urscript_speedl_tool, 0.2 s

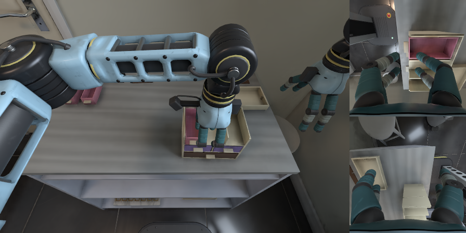R 343 348 299, 0 100 0, -5 0 -100, 112, tips 19 -71 129, 19 71 129, -19 71 129, -19 -71 129. L 79 362 219, -1 100 0, 4 0 100, 32, tips 19 24 131, 19 -24 130, -19 -24 131, -19 24 131. Base. Head 0 53. Camera 526, 0 80 60, 100 0 0

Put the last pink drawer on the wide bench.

speedl(in_tool([0.000, 0.000, 0.000, 0.00, 0.00, 0.00]), a=5) # right
rq_move(0) # right
set_thumb([0.000, 0.000, 0.000]) # right
set_index([0.000, 0.000, 0.000]) # right
set_middle([0.000, 0.000, 0.000]) # right
set_ring([0.000, 0.000, 0.000]) # right
speedl(in_tool([0.003, -0.002, 0.000, 0.00, 0.00, 0.00]), a=5) # left
rq_move(182) # left
set_thumb([0.000, 0.000, 0.000]) # left
set_index([0.000, 0.000, 0.000]) # left
set_middle([0.000, 0.000, 0.000]) # left
set_ring([0.000, 0.000, 0.000]) # left
set_base([0.000, 0.000, 0.00])
set_head([0.00, 0.00])
